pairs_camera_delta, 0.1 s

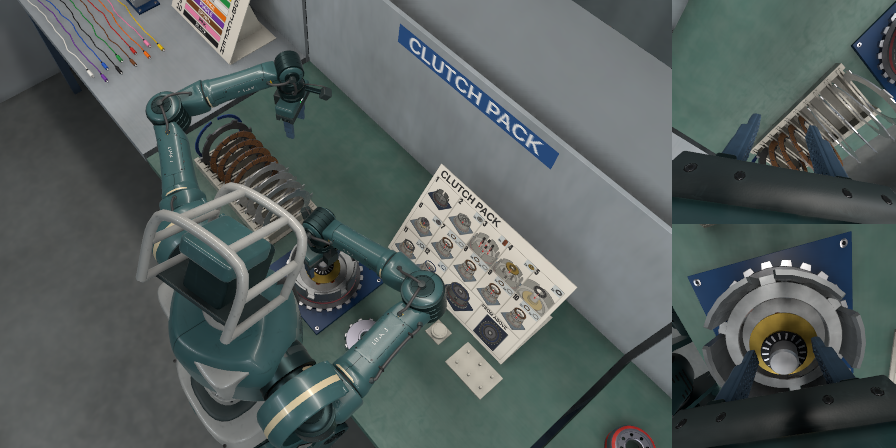R -33 102 1524, 1 49 87, 78 -56 30, 68. L -106 -262 1567, 1 48 88, -36 82 -45, 58. Base. Camera 2328, -1 -48 -88

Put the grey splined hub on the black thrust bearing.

R: position x=+2 y=-15 z=-28 | L: position x=+1 y=+2 z=-1 grip=+6 | base forward=+0 left=+0 turn_left=+0.0
